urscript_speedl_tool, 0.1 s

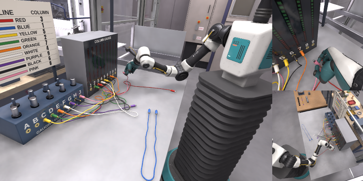R -49 439 1010, -44 87 -23, -18 17 97, 2, tips 18 34 106, 18 57 108, 7 45 62, -11 43 56, -22 42 51. Base. Camera 515, 4 48 87, 100 -8 0

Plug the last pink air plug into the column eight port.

speedl(in_tool([0.017, 0.060, 0.073, -0.22, 0.11, 0.65]), a=5)
rq_move(255)
set_thumb([0.000, 0.000, 0.000])
set_index([0.000, 0.000, 0.000])
set_middle([0.000, 0.000, 0.000])
set_ring([0.000, 0.000, 0.000])
set_little([0.000, 0.000, 0.000])
set_base([0.000, 0.000, 0.00])
